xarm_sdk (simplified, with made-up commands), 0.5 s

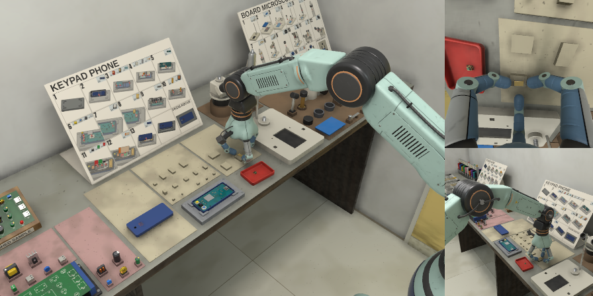R 583 -168 8, -1 -4 -100, 72 -70 2, 30, tips 0 -23 133, 20 12 133, -20 12 133. Camera 159 778 866, 36 -69 -63, -89 -46 0
arm.set_servo_cartesian([582.8, -168.0, 8.3, 178.9, 2.1, 45.7])
arm.set_gripper_position(179)
arm.move_thumb(0.0, -22.6, 132.9)
arm.move_index(20.0, 11.7, 132.7)
arm.move_middle(-19.9, 11.8, 132.6)

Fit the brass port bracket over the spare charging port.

arm.set_servo_cartesian([582.8, -168.0, 8.0, 178.9, 2.1, 45.7])
arm.set_gripper_position(71)
arm.move_thumb(0.0, -13.3, 132.9)
arm.move_index(11.2, 6.9, 132.8)
arm.move_middle(-11.6, 7.0, 132.7)
